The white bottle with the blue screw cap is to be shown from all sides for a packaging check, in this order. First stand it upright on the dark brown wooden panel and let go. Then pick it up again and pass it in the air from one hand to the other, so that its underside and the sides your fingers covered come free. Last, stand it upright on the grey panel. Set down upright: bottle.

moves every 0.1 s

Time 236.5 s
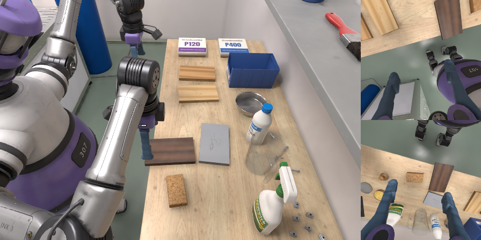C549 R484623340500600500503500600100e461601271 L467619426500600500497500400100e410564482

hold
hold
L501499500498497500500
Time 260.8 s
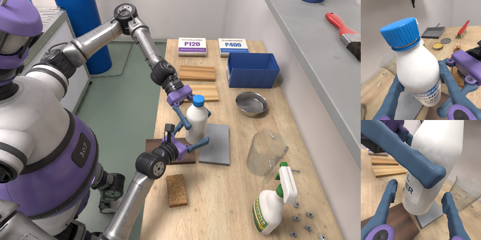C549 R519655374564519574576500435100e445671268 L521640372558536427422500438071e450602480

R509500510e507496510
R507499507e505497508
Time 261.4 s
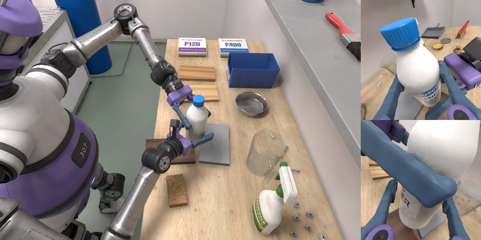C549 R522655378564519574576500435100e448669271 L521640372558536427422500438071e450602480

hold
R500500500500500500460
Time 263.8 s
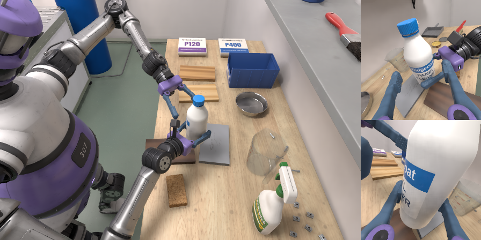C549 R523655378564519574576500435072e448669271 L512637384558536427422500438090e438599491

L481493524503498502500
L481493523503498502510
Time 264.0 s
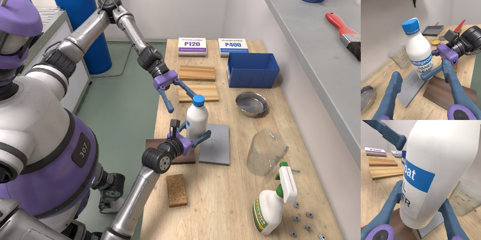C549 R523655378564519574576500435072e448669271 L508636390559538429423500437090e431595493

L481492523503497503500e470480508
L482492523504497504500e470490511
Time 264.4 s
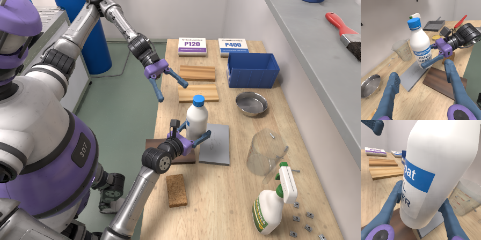C549 R522655378564519574576500435072e448669271 L500633400560544433426500433100e418592499

L486495516503498503500e482521514
L490496511e488518509
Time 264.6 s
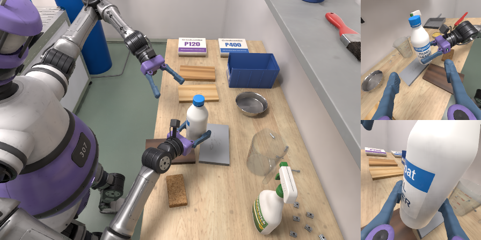C549 R523655378564519574576500435072e448669271 L497631404560547435427500432100e414597502

L495498506e494512505
L498499503501500501500e498507503
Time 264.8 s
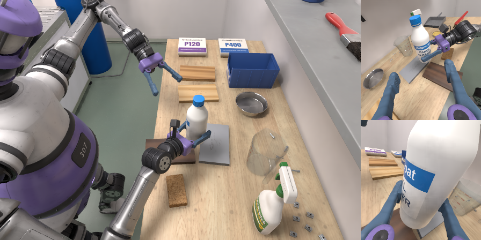C549 R523655378564519574576500435072e448669271 L495631405560548436427500432100e412600504

hold
R499500500
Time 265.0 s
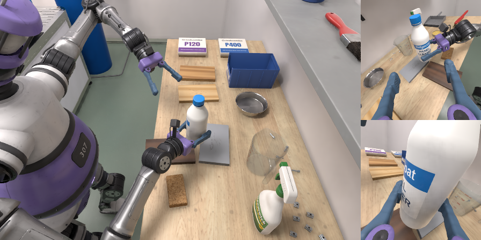C549 R523655378564519574576500435072e448669271 L495631406560549436427500432100e412601504

hold
hold
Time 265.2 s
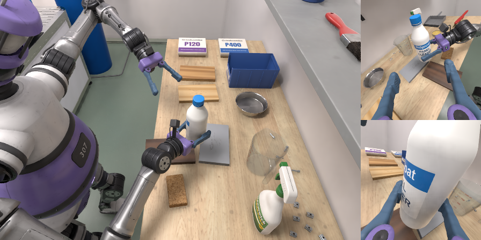C549 R522655378564519574576500435072e448669271 L495631406560549436427500432100e412601504

hold
R501500501
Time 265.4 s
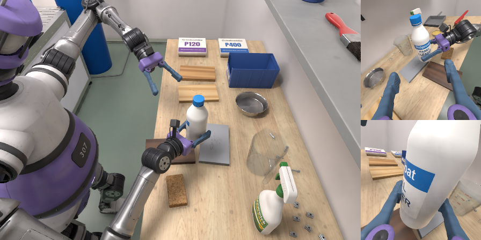C549 R522655378564519574576500435072e448669271 L495631406560549436427500432100e412601504

R503501502500501500500
R505502503
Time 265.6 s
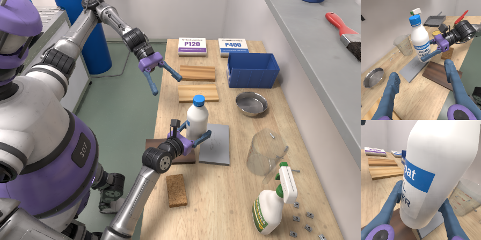C549 R523655378565519574575500434072e448670272 L495631406560549436427500432100e412601504

R508505504500502500500
R510507505500502500500
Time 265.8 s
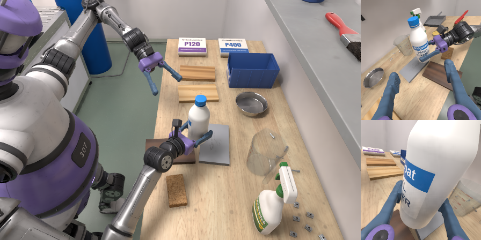C549 R525657379566519573574500433072e448670274 L495631406560549436427500432100e412601504

R512508507500503500500
R514508508500503500500
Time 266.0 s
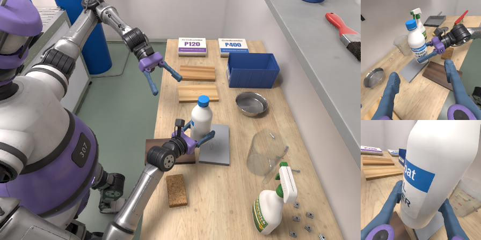C549 R528659381567519572573500432072e449671277 L495631406560549436427500432100e412601504

R515509508500503500500
R516510508500504500500
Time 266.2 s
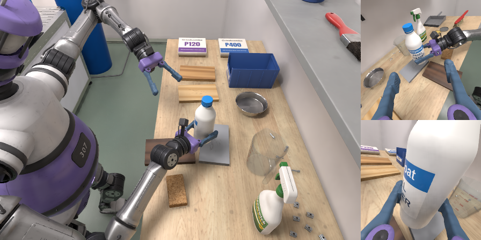C549 R531661382568519570572500430072e449672280 L495631406560549436427500432100e412601504

R516510508500504500500
R515509508500503500500
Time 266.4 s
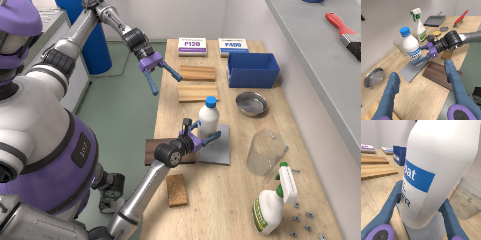C549 R535663384571519568570500428072e449673284 L495631406560549436427500432100e412601504

R514509507500503500500
R514510507500503500500
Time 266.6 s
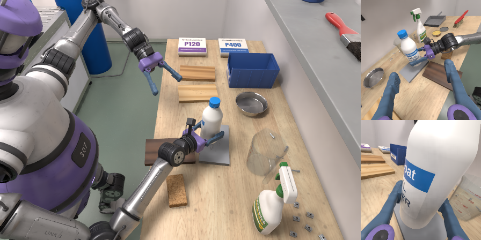C549 R538665386572519567568500427072e450673288 L495631406560549436427500432100e412601504

R513512507500502500500
R512512506500502500500
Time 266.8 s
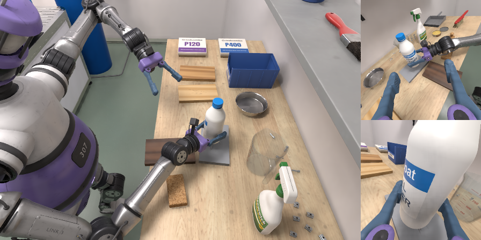C549 R541668388573519566567500426072e450673291 L495631406560549436427500432100e412601504

R509512504
R506512503
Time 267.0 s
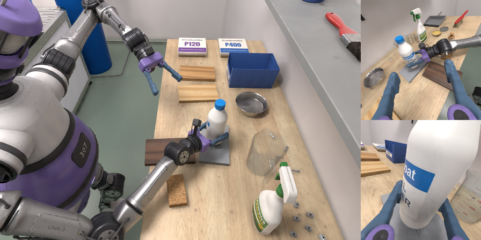C549 R543671389574519565566500425072e450673294 L495631406560549436427500432100e412601504

R504509502
R502506501e496505507
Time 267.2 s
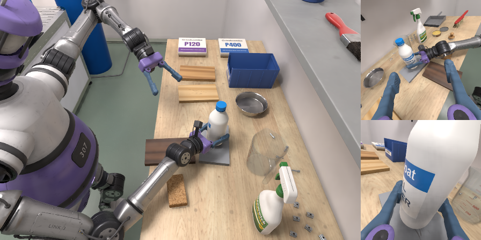C549 R545673389574519565566500425072e450674295 L495631406560549436427500432100e412601504

R501504500e496505505
Re499502502
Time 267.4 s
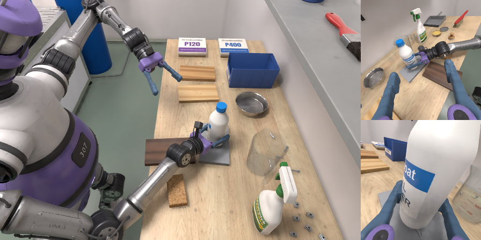C549 R545675389574519565566500425072e449675296 L495631406560549436427500432100e412601504

hold
hold
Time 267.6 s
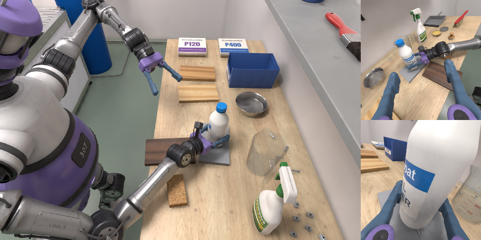C549 R545675389574519565566500425072e449675296 L495631406560549436427500432100e412601504

hold
hold
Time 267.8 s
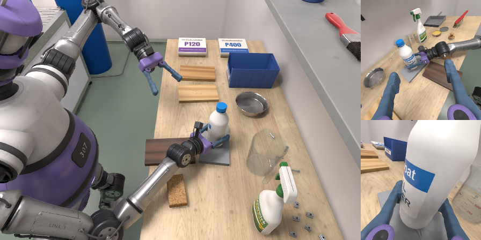C549 R545675389574519565566500425072e449675296 L495631406560549436427500432100e412601504

hold
hold
